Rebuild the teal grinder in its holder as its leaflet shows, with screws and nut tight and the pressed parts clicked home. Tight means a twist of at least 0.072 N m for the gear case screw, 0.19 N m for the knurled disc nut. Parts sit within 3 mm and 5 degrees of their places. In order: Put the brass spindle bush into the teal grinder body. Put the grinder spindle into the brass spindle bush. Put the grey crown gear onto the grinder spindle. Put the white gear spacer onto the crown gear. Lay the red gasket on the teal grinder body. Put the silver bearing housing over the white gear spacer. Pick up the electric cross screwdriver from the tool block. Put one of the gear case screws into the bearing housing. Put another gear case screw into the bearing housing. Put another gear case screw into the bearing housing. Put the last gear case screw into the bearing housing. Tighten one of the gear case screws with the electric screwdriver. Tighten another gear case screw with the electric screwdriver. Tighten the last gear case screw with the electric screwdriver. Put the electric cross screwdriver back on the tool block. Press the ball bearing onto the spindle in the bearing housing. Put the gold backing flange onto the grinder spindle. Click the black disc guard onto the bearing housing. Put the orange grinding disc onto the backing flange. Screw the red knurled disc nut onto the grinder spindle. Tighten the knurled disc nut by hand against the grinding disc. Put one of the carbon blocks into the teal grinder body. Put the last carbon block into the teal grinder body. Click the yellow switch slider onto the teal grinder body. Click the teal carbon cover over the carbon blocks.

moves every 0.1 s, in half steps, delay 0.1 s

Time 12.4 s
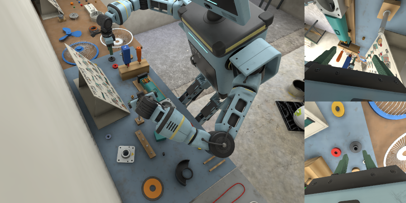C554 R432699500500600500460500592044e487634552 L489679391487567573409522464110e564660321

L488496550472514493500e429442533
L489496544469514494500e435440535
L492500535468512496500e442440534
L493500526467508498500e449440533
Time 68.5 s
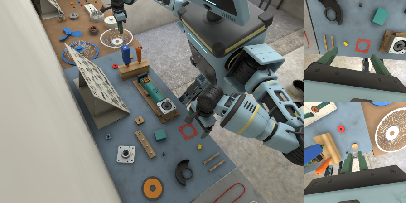C554 R453661504500600500460500592018e498625565 L552676346500600501460499592100e617625304

R540456440
R546474430
R548486423
R550494418e464484454
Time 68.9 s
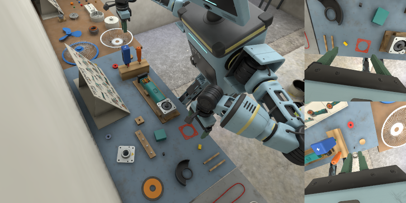C554 R461653493499600500460500592018e492622559 L552677346500600501460499592100e617625304

R554496416
R554498416
R552498415
R552500415
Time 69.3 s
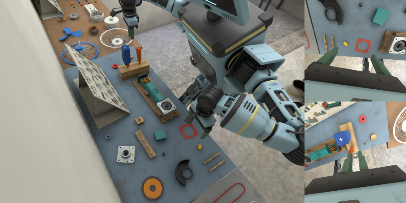C554 R474652472499600500460499592018e484619547 L552677346500600501460499592100e617625304

R554502416e466482426
R552502419
R551502421
R552506419
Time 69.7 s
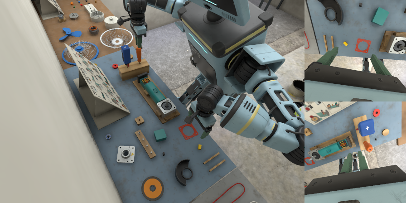C554 R485652454500600500460500592018e477615531 L552677346500600501460499592100e617625304

R551508416
R549514417e487490408
R549518417
R548522419
